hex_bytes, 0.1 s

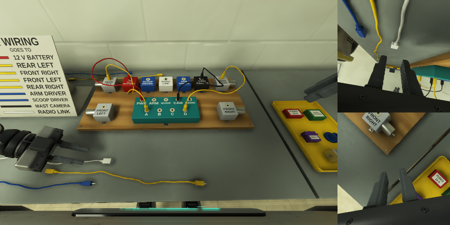R 395 249 249, -26 95 16, 55 0 84, 21. L -269 392 126, 82 57 -3, 4 0 100, 26. Base. Head 0 53. Camera 450, 0 80 60, 100 0 0

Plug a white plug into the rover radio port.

800800800800800800CF2800800800800800800C3D800800800800800
